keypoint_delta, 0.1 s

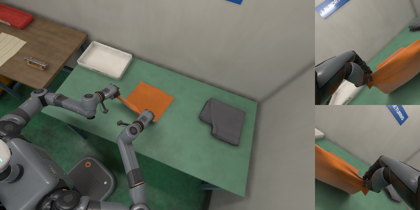R 13 960 387, 22 93 30, 55 -37 75, 0, tips 15 35 124, 24 52 125, 6 52 126, -13 47 121. L -183 963 535, 22 93 30, -54 37 -75, 0, tips 17 -36 124, 24 -53 126, 6 -52 125, -13 -48 121. Base. Camera 1162, 7 90 44, 100 -8 0

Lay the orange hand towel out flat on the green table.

R510468520514491517509492509t505530487i498479490m500489494r500500500 L511469524510494511510491510t503470486i498521491m500507496r500499500 B500500500
